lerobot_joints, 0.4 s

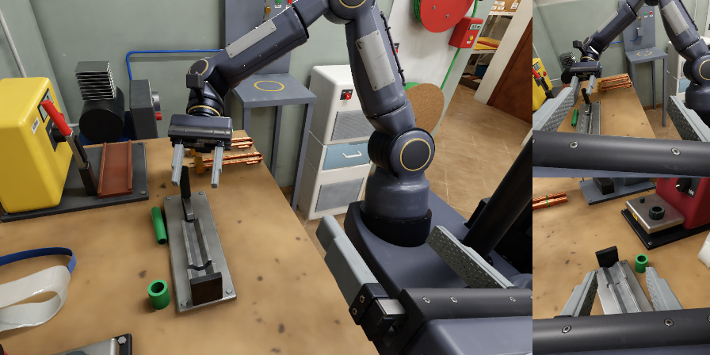R joints 11 24 -9 94 51 68 64, 518 -189 163, 29 83 -48, 95 -32 1, 56. L joints 25 13 17 100 56 92 52, 392 119 301, -11 -99 -11, -96 14 -23, 110. Torso joints 505. Camera 567 251 492, -31 -75 -59, -94 33 7
{"right_j1.pos": 10.9, "right_j2.pos": 23.5, "right_j3.pos": -8.5, "right_j4.pos": 93.9, "right_j5.pos": 50.8, "right_j6.pos": 67.5, "right_j7.pos": 63.5, "right_grip.pos": 51, "left_j1.pos": 25.4, "left_j2.pos": 13.5, "left_j3.pos": 16.6, "left_j4.pos": 100.2, "left_j5.pos": 56.2, "left_j6.pos": 92.4, "left_j7.pos": 52.0, "left_grip.pos": 100, "t1.pos": 505.0}

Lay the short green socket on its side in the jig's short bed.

{"right_j1.pos": 3.8, "right_j2.pos": 42.9, "right_j3.pos": -7.8, "right_j4.pos": 69.8, "right_j5.pos": 39.3, "right_j6.pos": 74.6, "right_j7.pos": 69.5, "right_grip.pos": 51, "left_j1.pos": 25.5, "left_j2.pos": 13.4, "left_j3.pos": 16.6, "left_j4.pos": 100.2, "left_j5.pos": 56.2, "left_j6.pos": 92.5, "left_j7.pos": 51.9, "left_grip.pos": 100, "t1.pos": 505.0}
